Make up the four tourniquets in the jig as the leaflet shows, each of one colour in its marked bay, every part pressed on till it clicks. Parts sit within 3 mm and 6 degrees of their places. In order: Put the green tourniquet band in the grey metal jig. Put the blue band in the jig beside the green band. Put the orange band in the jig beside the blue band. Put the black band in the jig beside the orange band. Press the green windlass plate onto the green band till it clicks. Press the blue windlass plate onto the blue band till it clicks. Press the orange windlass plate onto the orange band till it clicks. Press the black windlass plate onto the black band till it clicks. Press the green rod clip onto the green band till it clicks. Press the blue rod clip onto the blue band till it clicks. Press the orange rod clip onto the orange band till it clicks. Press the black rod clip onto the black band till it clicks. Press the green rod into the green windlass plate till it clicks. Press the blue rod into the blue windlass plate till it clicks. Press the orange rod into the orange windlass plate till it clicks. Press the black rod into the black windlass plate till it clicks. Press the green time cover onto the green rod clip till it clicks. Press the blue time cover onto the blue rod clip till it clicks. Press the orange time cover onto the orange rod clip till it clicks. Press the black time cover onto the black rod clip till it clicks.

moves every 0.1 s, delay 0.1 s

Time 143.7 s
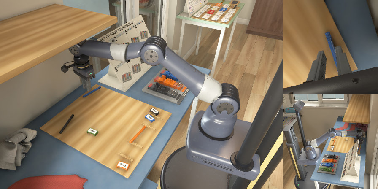C540 R434669462500600500426500567021e515603439

hold
R501499501
hold
R502499502
hold
hold
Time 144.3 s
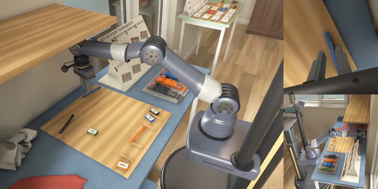C540 R434669462500600500426500567021e515603439

R501499500
hold
R501500500
R501506500
R502513500
R502516500
R501514500
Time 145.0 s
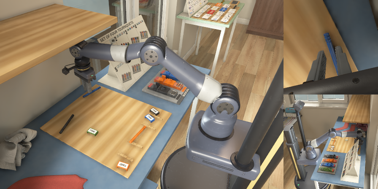C540 R435673462500600500426500567021e515603439

R501511500
R500508500
hold
hold
R501499500500500500479
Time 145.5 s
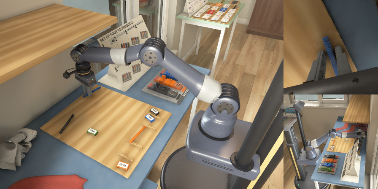C540 R434678462500600500426500567021e514605439

hold
R501500501
hold
hold
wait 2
R502490499
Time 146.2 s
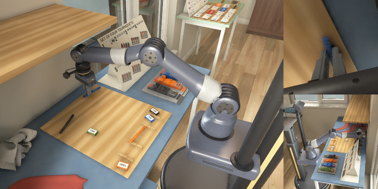C540 R434678462500600500426500567010e514605439

R505480498
R515474493500496500500
R528475486500492500500
R542482479500488500500
R552491475500483500500
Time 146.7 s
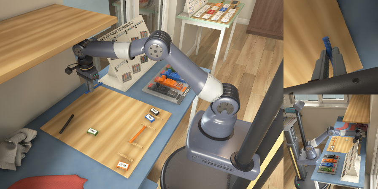C540 R441669459500600500422500563010e521594437

R556496474500480500500
R557497475500479500500
R559497481500478499500
R559497492500477499500
R559496507500475499500
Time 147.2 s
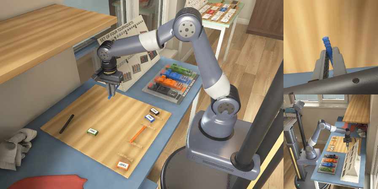C540 R470666446499600501405499530010e545571428

R559495520500474499500
R556496529500474499500
R552496534500474499500
R550496536500474499500
R551496537500474499500
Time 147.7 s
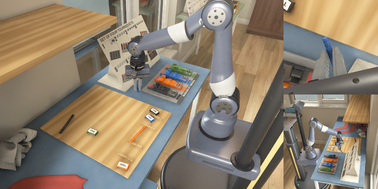C540 R503664458499600500403499477010e571561427

R551497537500475499500
R550497537501476499500
R550497537501476499500
R550497537501478499500
R549497537501479499500
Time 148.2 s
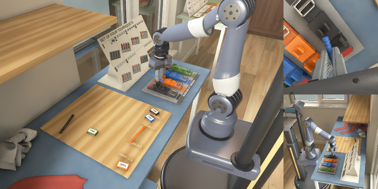C540 R529662475499600500421499438010e581559426

R549497536500481499500
R544499532500484499500
R536501527501488499500
R525505519501493499500
R514507512500496499500
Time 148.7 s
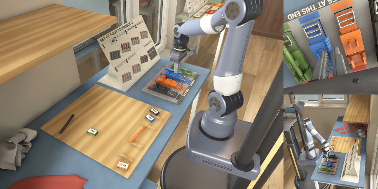C540 R554662492499600500446500416010e586559428

R506505506
R502502502
hold
hold
hold
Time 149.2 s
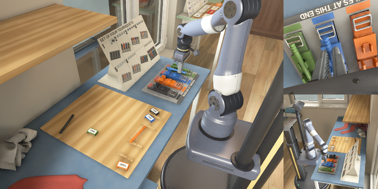C540 R557664494500600500448500414010e585559429

hold
R499500500
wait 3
R500504500500501500500
R500508500
R500510500500501500500
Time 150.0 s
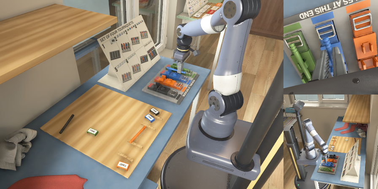C540 R557665494500600500448500415010e585559430

R500511500
R500511500
R500509500
R501507500
R501504499
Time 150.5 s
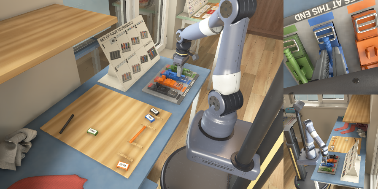C540 R557670494500600500447500415010e584560433

R500500499
R500495500
R500494500
hold
hold
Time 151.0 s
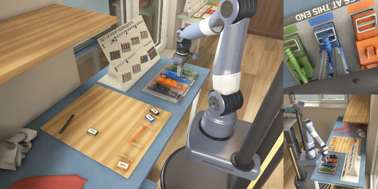C540 R557669494500600500447500415010e584560432

hold
R500502500
R501505500
R501504500
R500501500500500500514
R500501500500500500511
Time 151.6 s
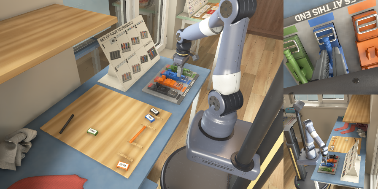C540 R557670494500600500447500415010e584560433

hold
hold
R500498500
R500490499
R498483496500499500500
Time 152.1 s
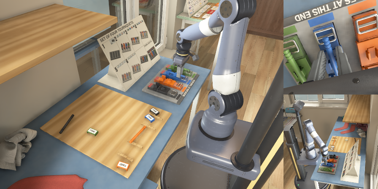C540 R557670494500600500447500415021e584560433

R491481485500495500500
R483482472500490500500
R477490459499485500500
R474498451498481501500
R472501448499478502500
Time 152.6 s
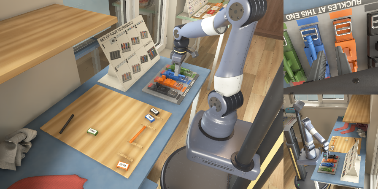C540 R550662483500600499460500409021e587558422

R472502448499476502500
R472502448498474501500
R472502449498473502500
R472502448498472502500
R471502447498472502500
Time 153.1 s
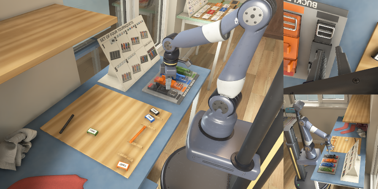C540 R534663454499600498505498400021e593558415

R470503447498472503500
R471502448499472503500
R471502448499473503500
R471503448499474503500
R471502448499476502500
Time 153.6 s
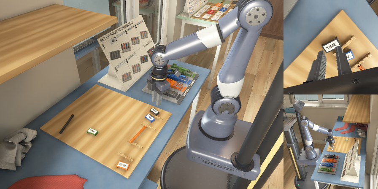C540 R516664423497600496558498419021e586558417

R473502449499479502500
R476503454498483502500
R480505463498487502500
R486508476499491501500
R493509487
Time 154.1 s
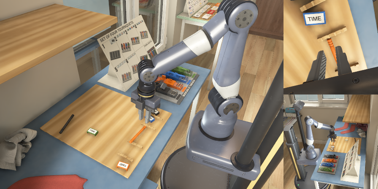C540 R504666401496600494580500441021e575560415

R497506495499499501500
R499502499
hold
hold
R500506502
